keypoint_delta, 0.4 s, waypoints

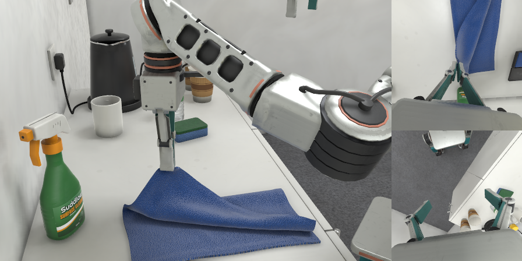R 292 191 1164, 0 100 0, -57 0 -82, 144. L -56 376 671, 0 100 1, -12 1 -99, 4. Camera 485, 0 42 91, 100 1 0

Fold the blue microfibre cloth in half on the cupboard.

R500500500502500503497500496 L487481449495499494503500502
